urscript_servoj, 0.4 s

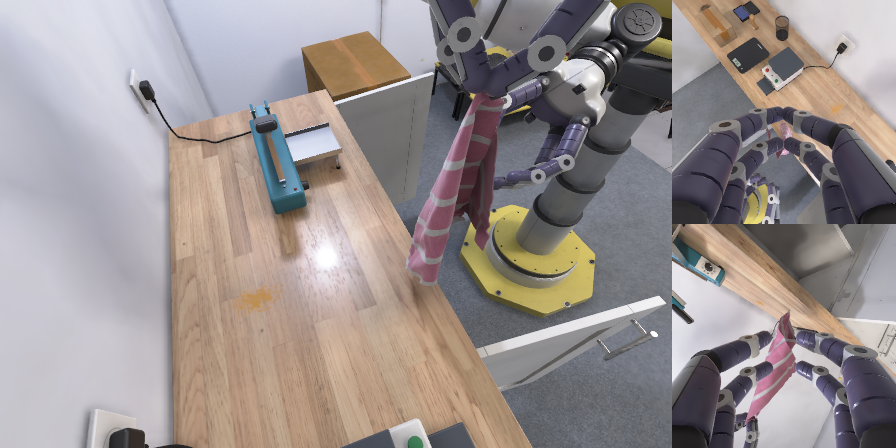R joints 101 16 -100 133 -150 111 172, 661 -42 1022, 94 -3 -34, -14 87 -47, 40, tips 30 -33 235, 29 33 235, -29 33 235, -29 -33 235. L joints 119 -6 -82 46 -103 107 -14, 863 -5 1298, 44 23 -87, 47 -88 1, 0, tips 29 7 235, 29 -11 235, -29 -13 235, -29 12 235. Torso joints 532. Camera 1152 144 1469, -34 -51 -79, -76 64 -8
servoj([1.7623, 0.2826, -1.7522, 2.3285, -2.6227, 1.9318, 3.0091]) # right
rq_move(204) # right
set_thumb([0.030, -0.033, 0.235]) # right
set_index([0.029, 0.033, 0.235]) # right
set_middle([-0.029, 0.033, 0.235]) # right
set_ring([-0.029, -0.033, 0.235]) # right
servoj([2.0806, -0.1086, -1.4331, 0.8059, -1.7902, 1.8738, -0.2531]) # left
rq_move(255) # left
set_thumb([0.029, 0.007, 0.235]) # left
set_index([0.029, -0.011, 0.235]) # left
set_middle([-0.029, -0.013, 0.235]) # left
set_ring([-0.029, 0.012, 0.235]) # left
set_torso([0.532])

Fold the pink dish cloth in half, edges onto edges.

set_ring([-0.029, -0.034, 0.235]) # right
set_thumb([0.029, -0.021, 0.219]) # left
set_index([0.029, 0.031, 0.211]) # left
set_middle([-0.029, 0.031, 0.211]) # left
set_ring([-0.029, -0.031, 0.211]) # left
